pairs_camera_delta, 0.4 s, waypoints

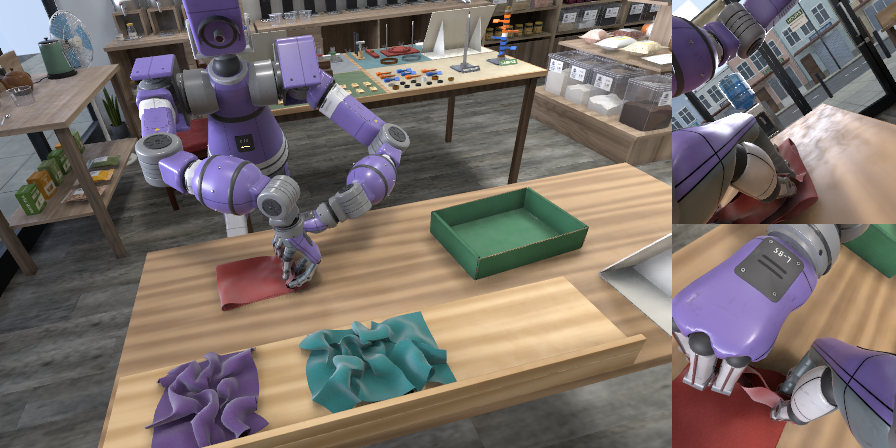R -105 120 949, -41 81 43, 88 24 41, 0, tips 15 37 126, 21 51 126, 3 52 127, -13 47 122. L -135 68 1028, -41 80 43, 88 24 40, 0, tips 14 -38 125, 20 -51 126, 4 -47 126, -13 -47 122. Base. Camera 658, -7 -82 -57

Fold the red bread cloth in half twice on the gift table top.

R: position x=-19 y=-20 z=-14 rotation rx=+0.4 ry=+1.2 rz=-1.8 thumb thumb_x=+2 thumb_y=+24 thumb_z=-9 index index_x=-2 index_y=-13 index_z=-5 middle middle_x=+1 middle_y=-8 middle_z=-4 ring ring_x=+0 ring_y=+0 ring_z=+0 | L: position x=-19 y=-20 z=-13 rotation rx=+0.4 ry=+1.1 rz=-1.8 thumb thumb_x=+3 thumb_y=-22 thumb_z=-9 index index_x=-1 index_y=+13 index_z=-5 middle middle_x=+1 middle_y=+6 middle_z=-2 ring ring_x=+0 ring_y=+0 ring_z=+0 | base forward=+0 left=+0 turn_left=+0.0
